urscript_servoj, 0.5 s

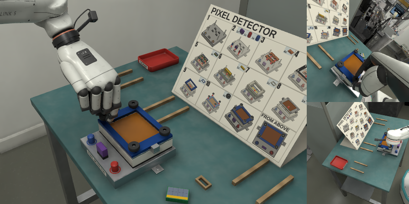R joints -19 0 109 -67 107 84, 489 12 95, -1 0 -100, -4 -100 0, 9, tips 22 46 176, 22 88 178, 10 64 89, -14 61 79, -31 59 73. Torso joints 355. Base. Camera 68 -517 611, 61 52 -59, 64 -77 -2
servoj([-0.3342, -0.0024, 1.8942, -1.1769, 1.8602, 1.4596])
rq_move(238)
set_thumb([0.022, 0.046, 0.176])
set_index([0.022, 0.088, 0.178])
set_middle([0.010, 0.064, 0.089])
set_ring([-0.014, 0.061, 0.079])
set_little([-0.031, 0.059, 0.073])
set_torso([0.355])
set_base([0.000, 0.000, 0.0000])

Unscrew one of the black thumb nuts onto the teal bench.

servoj([-0.3385, -0.1648, 2.0595, -1.1229, 1.5358, 1.2786])
rq_move(255)
set_thumb([0.022, 0.055, 0.174])
set_index([0.023, 0.079, 0.175])
set_middle([0.010, 0.065, 0.089])
set_little([-0.030, 0.058, 0.073])
set_base([0.000, 0.000, 0.0001])
